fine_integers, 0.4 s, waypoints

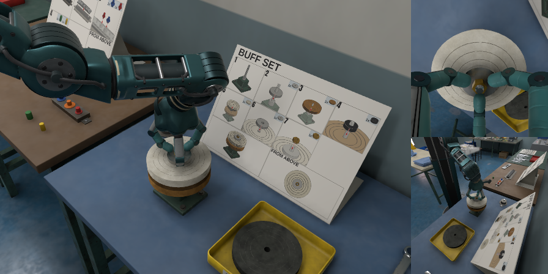R 540 78 140, 2 1 -100, 74 -68 1, 28, tips 0 -22 136, 19 11 137, -20 11 137. Base. Camera 384 -525 726, 26 71 -65, 94 -33 2
54035,7814,14010,28754,12619,284,2847,0,-2247,13627,1949,1125,13681,-1960,1132,13688,0,0,0

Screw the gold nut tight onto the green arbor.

53974,7763,14076,28760,12563,285,1975,0,-1747,13627,1449,825,13580,-1458,831,13588,0,0,1
